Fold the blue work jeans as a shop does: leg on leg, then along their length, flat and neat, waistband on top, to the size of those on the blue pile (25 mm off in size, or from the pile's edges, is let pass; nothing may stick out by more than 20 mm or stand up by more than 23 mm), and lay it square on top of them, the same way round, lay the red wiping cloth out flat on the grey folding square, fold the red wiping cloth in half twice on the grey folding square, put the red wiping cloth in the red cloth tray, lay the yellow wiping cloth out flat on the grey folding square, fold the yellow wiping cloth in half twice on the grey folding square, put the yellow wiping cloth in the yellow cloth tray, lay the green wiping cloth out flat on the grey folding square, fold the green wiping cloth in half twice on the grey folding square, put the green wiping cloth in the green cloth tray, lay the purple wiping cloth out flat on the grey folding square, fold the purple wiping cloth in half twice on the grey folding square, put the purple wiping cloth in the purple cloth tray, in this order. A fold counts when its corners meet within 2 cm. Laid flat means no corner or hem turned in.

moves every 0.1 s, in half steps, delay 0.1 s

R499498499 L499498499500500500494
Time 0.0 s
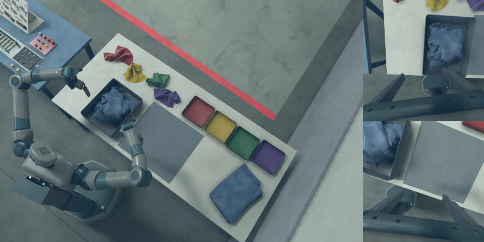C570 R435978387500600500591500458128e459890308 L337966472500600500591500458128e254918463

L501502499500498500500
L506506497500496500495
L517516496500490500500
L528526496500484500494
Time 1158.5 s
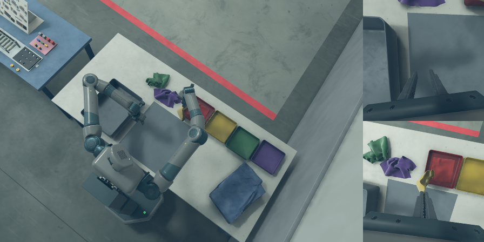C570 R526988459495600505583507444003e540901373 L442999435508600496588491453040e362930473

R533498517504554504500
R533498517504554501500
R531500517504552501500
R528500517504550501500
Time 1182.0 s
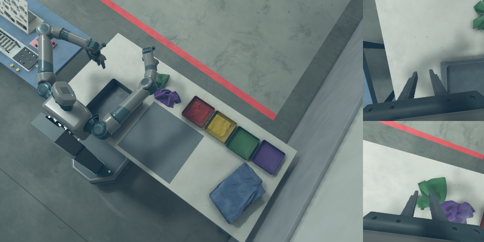C570 R464999552513599505586491450036e461928467 L360999548500600500583500445040e277919564

R488530519509514508496
R484542526512520511500
R483554533516526512497
R482560538519530515494
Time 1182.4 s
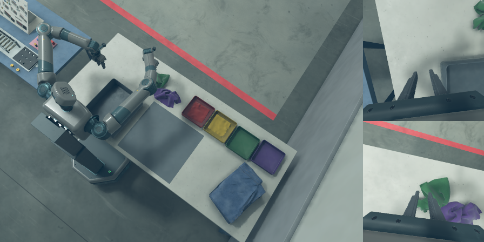C570 R462999555510599507583496444029e461931468 L359999548500600500583500445040e277919564

R482564538519532515500
R485564535518530516497
R487558526515524513500e492550509
R492552517510516509500
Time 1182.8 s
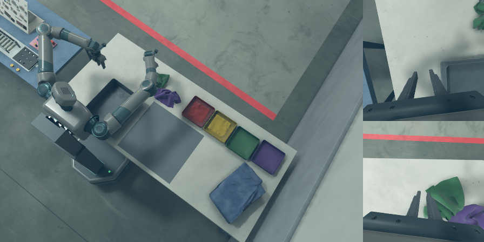C570 R460999561504599515573508432020e460939469 L359999548500600500583500445040e277919564

R496544507505510507500
R499538501500504506500
R499534499499502504500
R500530497499500504500
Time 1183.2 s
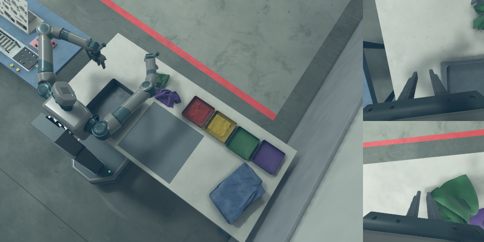C570 R459999563500598518567514427020e459945470 L359999548500600500583500445040e277919564

R498524496497498503500
R501516496496498504503
R501510493493498502500
R505504491492500500500
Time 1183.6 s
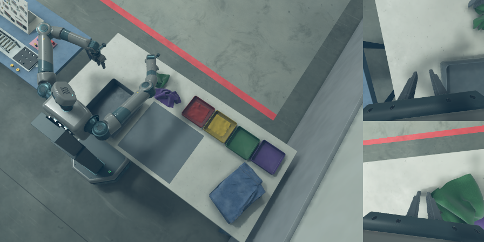C570 R459999563498599517567514427023e458949471 L359999548500600500583500445040e277919564

R505500488490500499500
R509498487490500499504
R511498485490500499500
R512498484490500499500
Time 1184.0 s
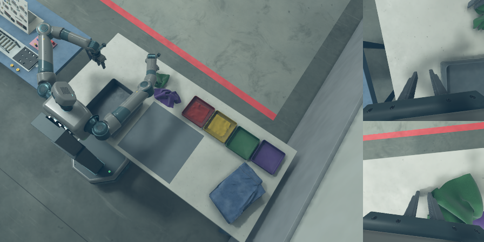C570 R460999562498599512567511426027e455951473 L359999548500600500583500445040e277919564

R511500485490500499500
R511500485489500498504
R509500487490500496500
R508500485490500496500
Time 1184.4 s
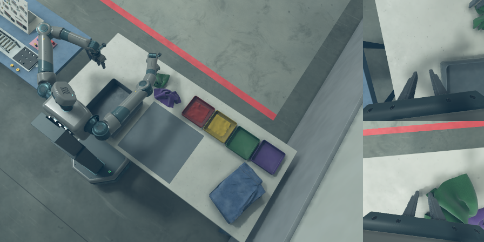C570 R461999561498600506567506426031e452952475 L359999548500600500583500445040e277919564

R505500488493500496500
R504498490494500497500
R504498493496500499500
R503498494497500500505
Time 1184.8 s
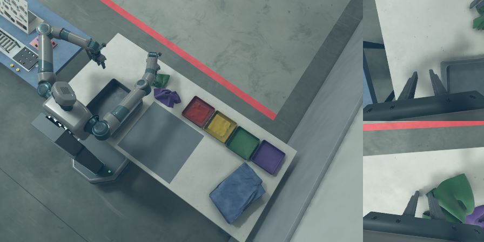C570 R463999559500600502567501426031e449953477 L359999548500600500583500445040e277919564

R500498494499500499500
hold
R500496494500500500497
R501496496500500500500
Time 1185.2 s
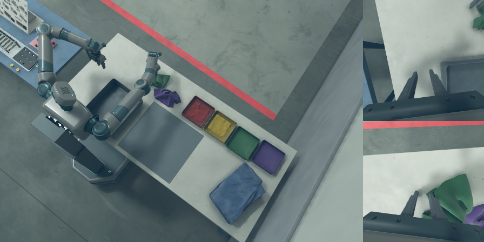C570 R463999559500600500567500426036e448954478 L359999548500600500583500445040e277919564

hold
R498498496
hold
hold
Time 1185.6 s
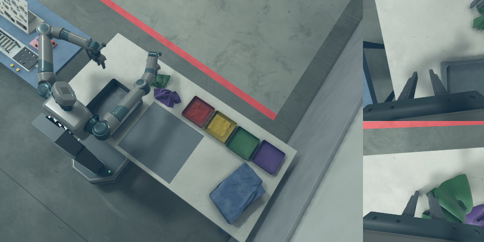C570 R463999559500600500567500426033e448954478 L359999548500600500583500445040e277919564

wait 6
R497498494
R497500494501500501500
R496500496503500503500
R497502497504500504500
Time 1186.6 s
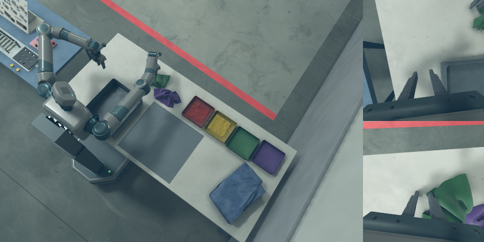C570 R463999559500600500567500426033e448954478 L359999548500600500583500445040e277919564

R497502497504500504500
R497502497504498504500
R496502499
R491502498503496503500
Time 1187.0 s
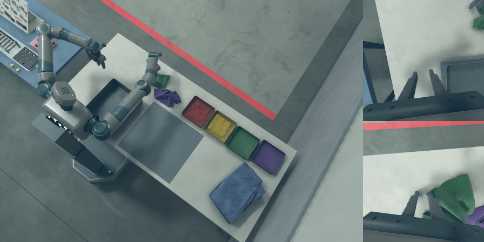C570 R462999559498600502567503426033e449954477 L359999548500600500583500445040e277919564

R486502498501494501500
R480502495501492501500
R474502496501492501500
R471502496501492501500
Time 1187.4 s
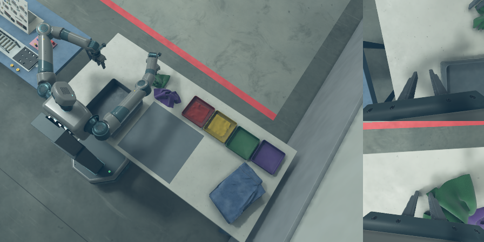C570 R461999560497600503569504428033e450954477 L359999548500600500583500445040e277919564

R470500497501490501500
R470500497500490500500
R470500497500490500500e490496508
R473502497500490500500
